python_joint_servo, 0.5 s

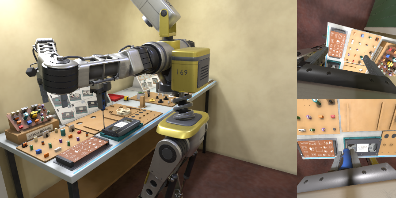R joints 79 -13 -85 86 -102 97 86, 316 148 963, 1 0 -100, 19 -98 0, 25. L joints 70 86 -57 119 95 -102 -58, 335 383 1043, 0 0 -100, 100 -1 0, 110. Torso joints 441. Base. Camera -421 881 1304, 52 -80 -30, -84 -54 -2
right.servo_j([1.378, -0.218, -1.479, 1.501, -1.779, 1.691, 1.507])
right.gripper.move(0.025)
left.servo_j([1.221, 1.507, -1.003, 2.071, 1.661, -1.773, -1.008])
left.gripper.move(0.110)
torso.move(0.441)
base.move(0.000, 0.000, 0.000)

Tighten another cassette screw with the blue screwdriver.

right.servo_j([1.322, -0.225, -1.467, 1.488, -1.836, 1.708, 2.191])
right.gripper.move(0.015)
left.servo_j([1.219, 1.504, -1.005, 2.065, 1.659, -1.772, -1.013])
